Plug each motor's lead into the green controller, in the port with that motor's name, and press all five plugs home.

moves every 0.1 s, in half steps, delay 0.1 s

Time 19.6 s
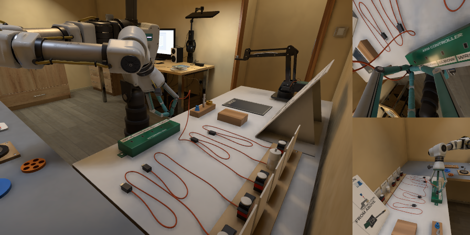C524 R491569416531586541405523522005t500488699i502501697m489508699e383506367

hold
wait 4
R501506498498500499500
R501514496498502499500
R499518494
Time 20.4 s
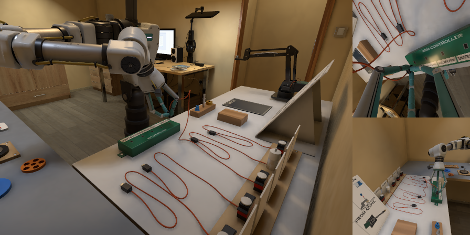C524 R491570416531586541405524522005t500488699i502501697m489508699e383506367

R498518499
R501514503
R501512506497500501500
R503510507
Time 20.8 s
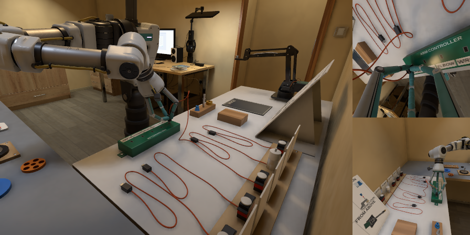C524 R491573415531586540406524523005t500488699i502501697m489508699e382506367

R501510506497500501500
Rt499520492m521476487
Rt499522491i495496498m524475485
R501504503499500502500t499524490i492495497m526473483
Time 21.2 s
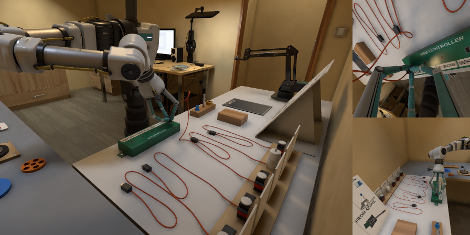C524 R491574415531586539406524523005t500488698i502501697m489508699e383507367

Rt499526489i489493496m528472482
Rt499525489i490494496
Rt499525489
R499506504497500501500t498525489i491494496
